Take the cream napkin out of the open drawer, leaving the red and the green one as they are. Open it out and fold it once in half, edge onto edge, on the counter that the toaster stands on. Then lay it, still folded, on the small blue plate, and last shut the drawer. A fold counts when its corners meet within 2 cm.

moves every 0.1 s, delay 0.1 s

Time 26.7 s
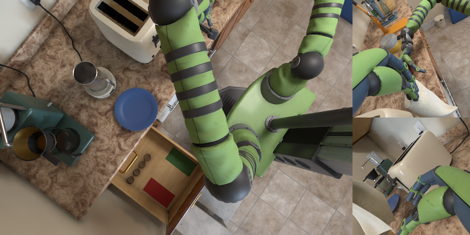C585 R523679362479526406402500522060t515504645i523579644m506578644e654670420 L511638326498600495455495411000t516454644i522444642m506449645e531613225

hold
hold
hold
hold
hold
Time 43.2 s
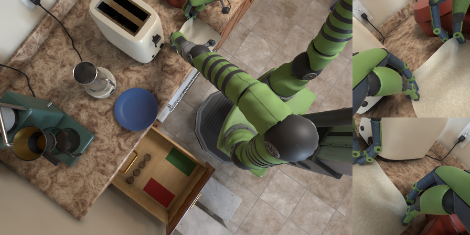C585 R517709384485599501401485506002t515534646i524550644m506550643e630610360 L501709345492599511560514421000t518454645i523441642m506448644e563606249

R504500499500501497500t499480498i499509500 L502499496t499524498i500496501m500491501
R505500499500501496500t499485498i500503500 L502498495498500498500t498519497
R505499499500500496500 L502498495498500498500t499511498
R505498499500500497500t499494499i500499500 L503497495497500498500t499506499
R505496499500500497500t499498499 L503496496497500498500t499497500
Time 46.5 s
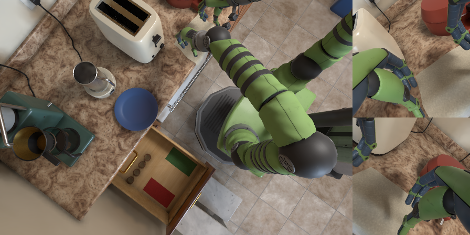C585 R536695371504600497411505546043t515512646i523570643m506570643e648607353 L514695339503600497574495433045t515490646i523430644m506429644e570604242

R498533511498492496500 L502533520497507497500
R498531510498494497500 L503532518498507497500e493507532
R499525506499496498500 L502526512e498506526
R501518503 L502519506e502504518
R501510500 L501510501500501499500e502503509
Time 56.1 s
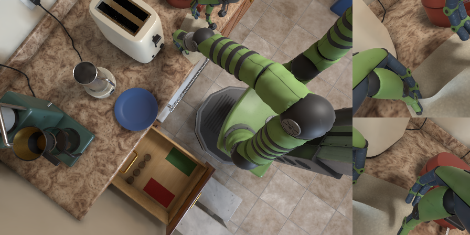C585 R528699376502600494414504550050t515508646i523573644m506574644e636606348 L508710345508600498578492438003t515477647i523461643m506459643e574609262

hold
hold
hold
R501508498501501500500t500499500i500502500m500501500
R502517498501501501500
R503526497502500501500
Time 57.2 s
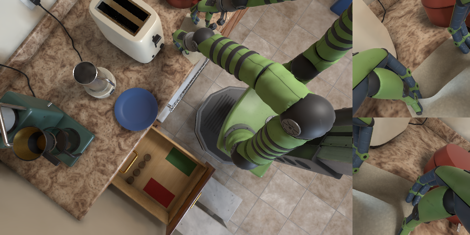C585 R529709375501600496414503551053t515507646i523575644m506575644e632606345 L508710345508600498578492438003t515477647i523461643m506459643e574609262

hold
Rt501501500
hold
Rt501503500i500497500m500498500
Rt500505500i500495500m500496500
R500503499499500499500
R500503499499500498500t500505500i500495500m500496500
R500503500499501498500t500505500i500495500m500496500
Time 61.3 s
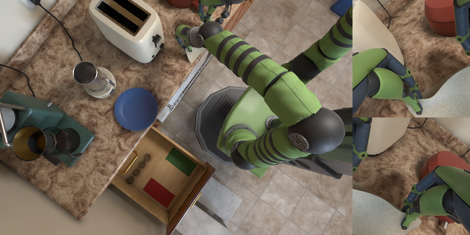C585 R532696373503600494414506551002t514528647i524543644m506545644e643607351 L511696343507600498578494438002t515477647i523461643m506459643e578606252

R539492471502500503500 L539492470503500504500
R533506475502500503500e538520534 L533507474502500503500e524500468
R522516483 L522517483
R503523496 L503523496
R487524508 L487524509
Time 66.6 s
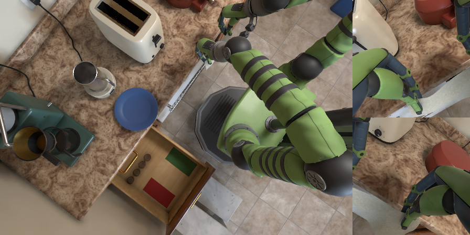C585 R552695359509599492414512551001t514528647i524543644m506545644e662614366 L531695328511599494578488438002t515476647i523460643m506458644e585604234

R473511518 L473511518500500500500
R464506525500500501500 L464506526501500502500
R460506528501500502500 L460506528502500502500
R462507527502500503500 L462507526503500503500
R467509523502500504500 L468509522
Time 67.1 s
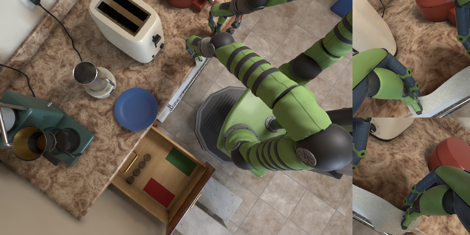C585 R542702366510599491415513550001t514528647i524543644m506545644e648608354 L520701335511599494578487438002t515476647i523460643m506458644e579605247

R473510520502500503500 L472510519503500503500
R478511515502500503500 L478511516
R482511512 L482511513502500502500
R488510508501500502500 L488510508
R492507505 L493508505
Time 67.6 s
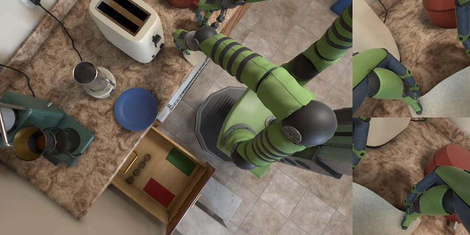C585 R530706374506600493414509550001t514528647i524543644m506545644e633606347 L508706344508600496578491438002t515476647i523460643m506458644e574608259

R497504501 L497504502501500501500
R499501500501500501500 L500501500
hold
hold
hold
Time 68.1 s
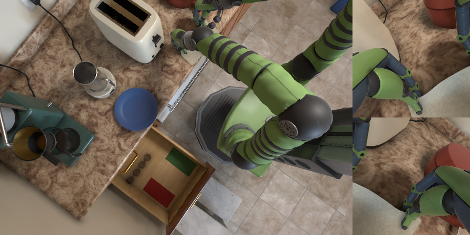C585 R527708376505600494414507551001t514528647i524543644m506545644e629606346 L506708345507600497578493438002t515476647i523460643m506458644e573609261

Rt502518499 L500499499500501500500m500505497
R500499499t501510500i498499498m500501498 Lt501490500i499500498m500497499
R499499500500499500500t501495500i500515500m501515499 L499499500500502500500t501503500i501483500m500482500
R498499500500498501500t501484500i502524500m500520500 L499499501501502501500t500512499i501473501m500476501
R498499501500497501500t500481500i500522501m500516500 L499499501501503501500t500516499i501479501m500482500
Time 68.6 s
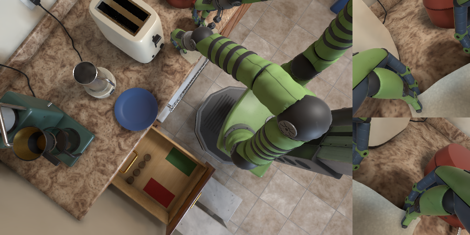C585 R527708376505600494414507550010t515528647i523552643m506554643e629606346 L506708345507600497577493437012t515475647i523450643m506447643e572609261

R498499500501497501500i499514500m500512500 L500499501t500510499i499485500m500487500
R498498500501497500500i499505500 L500499501500503501500
R497498500501497500500 L500498501500503501500t500501500
R497498500501497501500 L500498501500503501500m500499500
R498498500501497501500 L500498501500503501500
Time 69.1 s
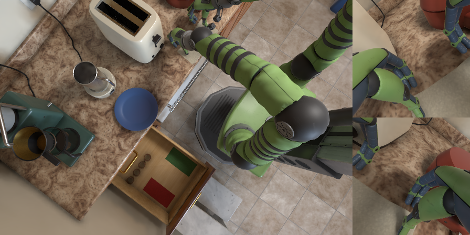C585 R526708377504600495412506546044t515511647i523570644m506571643e629607347 L505708346506600498575494434044t515488646i523430643m506429644e571608260

R498498500501497501500 L499498501500503501500e493499497
R498497500501497500500 L499497501500504501500
R497496499501496500500 L500496501501504502500
R498495499502496501500 L501495501
R499493499 L501493500500502502500
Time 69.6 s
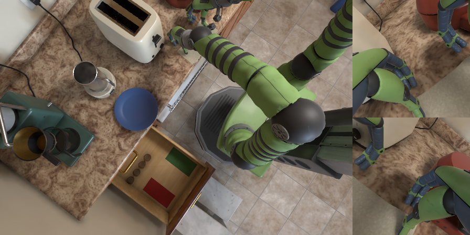C585 R524707377504600497409505542044t515511647i523570644m506571643e629607348 L504707347503600497571496430044t515489646i523430643m506429644e568608259

R501489499 L501489499
R504480497 L504480497
R509470495500501500500 L508471494500499500500
R517467491500502500500 L515468489500498500500
R523471487500504500500 L520470485500497500500
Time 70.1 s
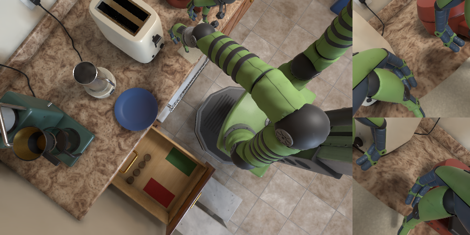C585 R526700376503600498409503541044t515511647i523570644m506571643e633606349 L506700346502600497571496429044t515489646i523430643m506429644e570607256

R525480486 L521479484500497500500
R521487487501503500500 L518487486500497500500
R513493492 L512494490
R506497495 L506497495
hold
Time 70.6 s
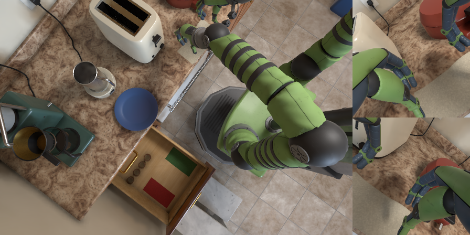C585 R534693372502600499411503545044t515511647i523570644m506571643e647608354 L513693341502600498573497432044t515489646i523430643m506429644e577605247

hold
hold
R497507501499501499500 L497507502500499499500
R494516504498502499500 L494516505500498498500
R489526508497503499500 L489526508500497498500
R486531510497503499500 L487531509501497497500e487506525
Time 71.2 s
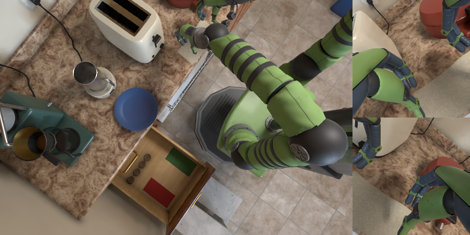C585 R534694372503600498411504545044t515511647i523570644m506571643e645607353 L513694341503600497574496433044t515489646i523430643m506429644e577605249

R486531510497503500500e462497484 L488532509501497497500e486506525
R488530508498503500500e465499487 L489531507501497497500e486506523
R493524505 L493524505e492505518
R497518502 L497518502e495504512
R500509500500500500500 L500509500
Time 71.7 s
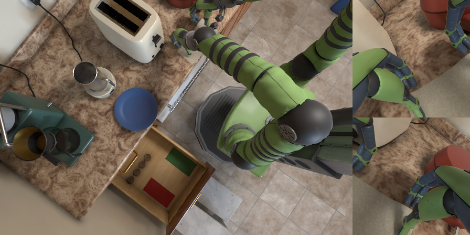C585 R528708376504600494413507549045t515511647i523570644m506571643e631606347 L508708345508600498577493436044t515489646i523430643m506429644e572608259

hold
hold
Rt501502500m500500501
hold
Ri500498501m500498501 Lt500497500i500502500m500502500
R503503498499500499500t501505500i500496500m500496500 L502503497499500499500t500495500i500504500m500504500
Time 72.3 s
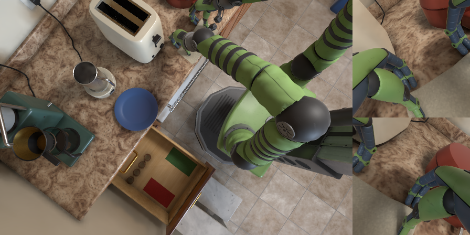C585 R527709376504600494413506549045t514510646i523569643m506570643e629606347 L507710346507600499577493436044t515489646i523430643m506430643e571608260

R504503497499500498500t500505500i500495500m500495500 L504503497
R505503496498500497500t500505500i500495500m500495500 L504503496498500498500t500495500i500504500m500504500
R505503496t500505500i500495500m500496500 L504503496498500498500t500495500i500504500m500504500
R505503497499500497500t500505500i500496500m500496500 L504503496498500498500t500495500
R506503497499500497500t500505500i500495500m500496500 L504503496498500498500t500495500i500503501m500504501
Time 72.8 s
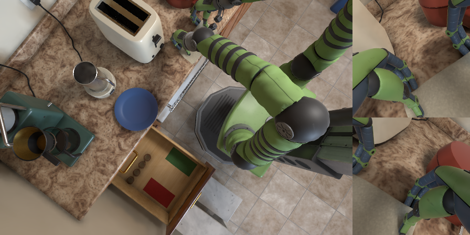C585 R528709375506600492413509549032t515517646i523564643m506563643e629606347 L508710345509599497576491436033t515483646i523435643m506436643e571608260

R505503497t500505500i500496500m500496500 L504503496t500495500i500503501m500504501
R505503497499500498500t500505500i500496500m500496500 L504503495498500498500t500495500i500504500m500504500
R505503497499500498500t500505500i500496501m500496501 L505503495t500495500i500505500m500505500
R506503497499500498500t500505500i500496501m500496501 L505503495498500498500t500495500i500505500m500505500
R506503497499500498500t500505500i500496500m500495500 L505503495498500498500t500495500i500504500m500505500
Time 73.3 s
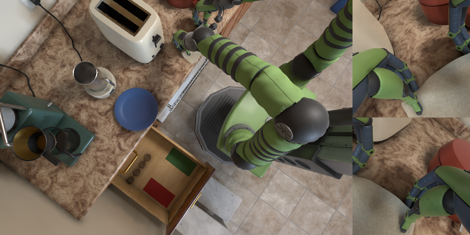C585 R530709375509599491413512549018t515523646i523557644m506556644e630607348 L509709344511599495576488436021t515477647i523441643m506442644e570608259

R506503497499500498500t500505500i500495500m500495500 L505503495498500498500t500495500i500504500m500505500
R506503497499500497500t500505500i500495500m500495500 L504503495498500498500t500495500i500504500m500505500
R505503497499500497500i500495500m500495500 L504503495498500498500t500495500i500504501m500505500
R506503496t501500500i500494500m500494500 L504503495t500495500i500504501m500506500
Ri499494500m500494499 L504503495i500505500m500506500
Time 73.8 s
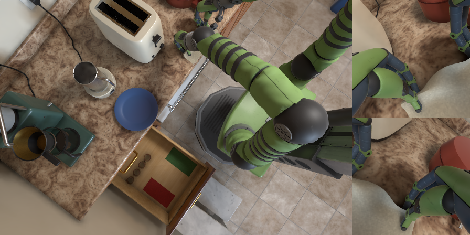C585 R531709374511599489414515549010t515526646i524551644m506550644e630607348 L511709343514599493576485437011t515473646i523446644m506447644e570608259

R505503497i499494500m500494499 Lt500500499i500506499m500507499
Ri499494500m500494499 Lt500501500i500507499m500507499
Rt499500500i500494499m500494499 Lt500501500i500506499m500507499
Rt500501500i500497499m500498499 Li499507499m500502499
R503501498t500509500i499496497m499497498 L501502497i499506500
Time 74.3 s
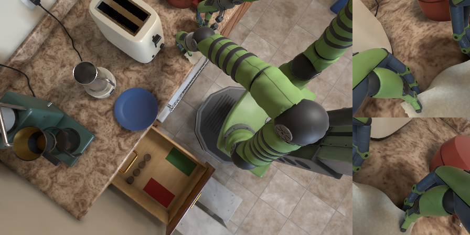C585 R532709373511599489414515549006t515523647i524545645m506544645e631607348 L511710343514599493576484437006t515474646i524452644m506453645e570608259

Rt500516500i497493496m499496497 L501501497t500499500i499507499m500499499
R502500499t501520499i496489495m499494496 Lt500494500i499504498m500505498
Lt501486500i497507496m499507498
R502500500t501518499m500493496 Lt501480499i496510494m499508496
Ri497488494 L501501498
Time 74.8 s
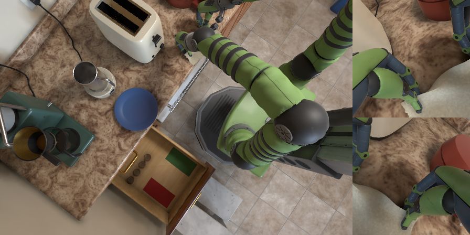C585 R532709373512599489414516548002t514527646i523545644m505545644e631607348 L512710343514599493576484437005t515474647i523455645m506454644e570608258

Lm500507496
Rm500492496 L501500498
R502497500 L501497498
R502493499500500501500t502518499 L501493498
R503485498501500502500 L502485498501500501500
R503478497 L503477497502500502500
R504471495502500503500 L504470496503500503500
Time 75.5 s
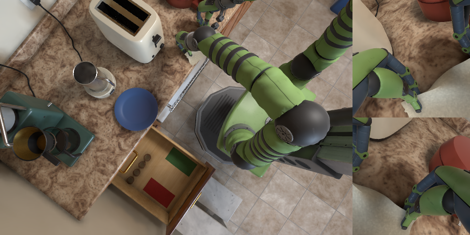C585 R532708373511599489414515549002t515528646i522545644m507544644e632607349 L512708342514599492576484437004t515473646i523454644m506454644e571608258

R504467493502500503500 L504467493503500504500
R504464487503500504500 L503464487503500504500e505493469
R504463482503500504500 L504463482503500503500
R503468480 L502467480502500503500
R503475483502500502500 L502475482501500502500
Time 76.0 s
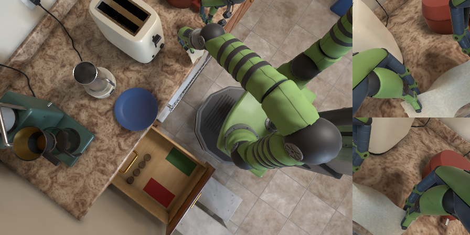C585 R533696371507599492413510549002t514528646i522544644m507544644e643607352 L513696340510599496576490436004t515473646i523454644m506454644e574605247

R502485489501500501500 L501486489
hold
L500498498500500500500
L500499499
hold
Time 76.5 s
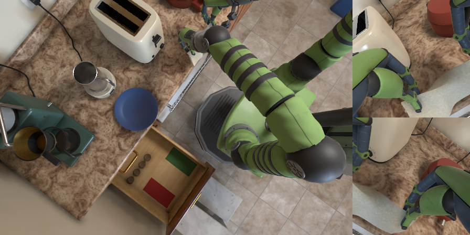C585 R534688365504600494413507549002t515528646i522544644m507544644e647608354 L513688335508600498577493436004t515473646i523454644m506454644e574604239

hold
hold
hold
hold
hold
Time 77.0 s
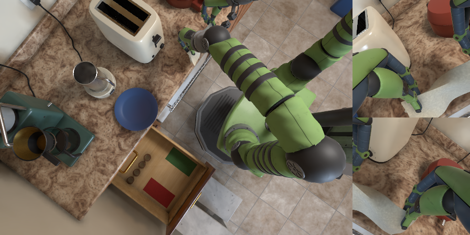C585 R534688365504600493413507549002t515528646i522544644m507544644e647607354 L513688335508600498577493436004t515473646i523454644m506454644e574604239

hold
hold
hold
R500499498 L500499498
R498499493 L498498493
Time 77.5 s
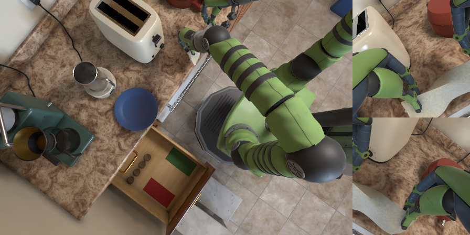C585 R534688365504600493413507549002t515528646i522544644m507544644e647607354 L513688335508600498577493436004t515473646i523454644m506454644e574604239

R494498486500500501500 L494497485
R488496473 L488495472501500501500
R483495463501500501500 L484495462
R481494456501500501500 L481495455501500501500
R480496455 L480496454e487502457
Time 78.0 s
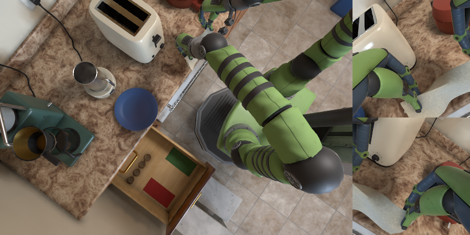C585 R531687358504600493413506549002t515528646i522544644m507544644e644607351 L510687328507600499577494436004t515473646i523454644m506454644e572604232

R479496454 L479498453e501502467
R478498452 L479498451e512502475
R477498448e475496466 L477499447e518502477
R476499444 L475498443
R474500441 L473500439
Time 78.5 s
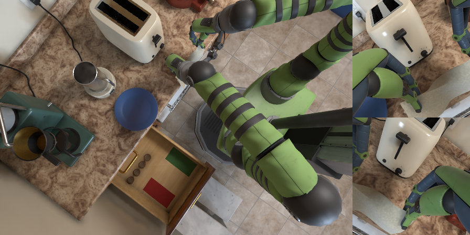C585 R522686339503600494413506549002t514528646i522544644m507544644e635605340 L502686308506600499577495436004t515473646i523454644m506454644e573604217

R472501438 L472500436
R471502437 L472501435
R471502436500500501500 L471501435
R472502437 L472502436
R474502439 L473503438
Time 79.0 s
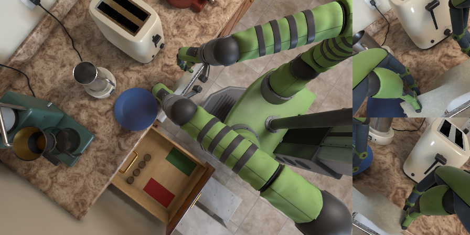C585 R510687313503600494413506549002t515528646i522544644m507544644e622605323 L490686282506600500577495436004t515473646i523454644m506454644e578606209

R474504441 L475504439
R475506442499500499500 L476506440499500500500
R476509445 L477509443498500499500
R478512450498500498500 L478512449498500498500
R478516463498500498500 L478515461497500497500
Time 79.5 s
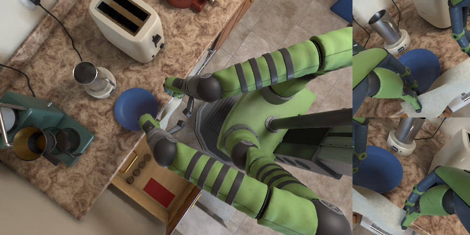C585 R499689287504600494413506549002t515528646i522544644m507544644e610611307 L480689256507600499577494436004t515473646i523454644m506454644e578607203

R476520477498500497500 L477519476
R472518496 L473518494498500498500
R467512512 L468513510
R463506525499500500500 L464507522499500500500
R461503531 L462503528
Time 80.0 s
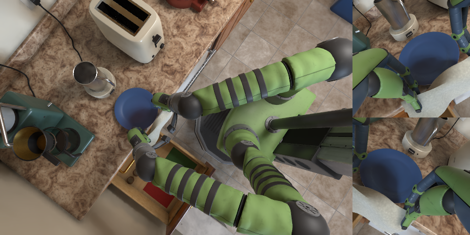C585 R488696277507599492413510549002t515528646i522544644m507544644e597618299 L469696246511599497576490436004t515473646i523454644m506454644e566608203

R462504531 L463503529
R464505529500500501500 L465504527501500501500
R468506526501500502500 L469506524
R472507523 L473507521501500502500
R477508519501500502500 L477508518501500502500
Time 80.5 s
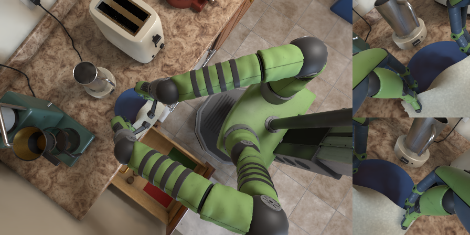C585 R473698287507599492414510549002t515528646i522544644m507544644e584625303 L454698256510599496576490436004t515473646i523454644m506454644e548610205

R482510516501500502500 L481509515501500502500
R487509512 L487509511501500502500
R492507508 L492508507501500502500
R496504505 L496505503
R499502502500500501500
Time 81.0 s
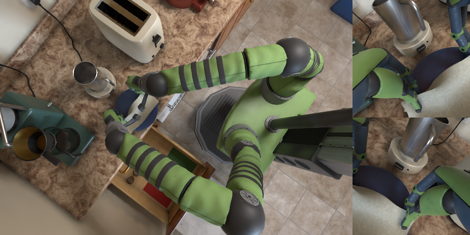C585 R464702294505600493413508549002t515528646i522545644m507544644e577630305 L445702263508600498577492436004t515473646i523454644m506454644e539613206

hold
hold
hold
Rt501517500i498489495m499493497 Lt501482499
R501499501t501508501i500499498m499502499 L501498501t501491500i500501497m500498498
R500499502t500493501i501515500m499517500 L500498501t500507500i501485499m500485499
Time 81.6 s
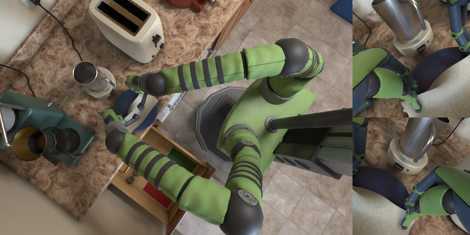C585 R463703295504600493413507549002t515528647i523545644m507544644e577630305 L444703263507600498577493436004t515473646i523454644m506454644e538613206

R499499503t500483499i502525500m499524500 L499498502t500516500i500478500m500476500
Rt500480499i500522500m499518499 L499498502t500519499i500477500m500480500
R499498501t500488499i499513500m500512500 L499498503t500511499i500487500
R499498501 L499498502t500504500i500496500
R499497502m500503500 L499498502
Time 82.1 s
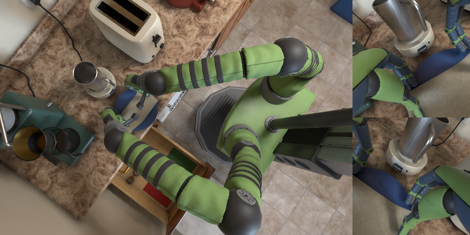C585 R462703295504600493413507549045t515510646i523571644m506570644e577630305 L443703264507600498577493436045t515488646i523428644m506429643e537614206

R499497502 L499498502
L499497502
R499497501 L500497502
L500496502
R499497502 L500496502
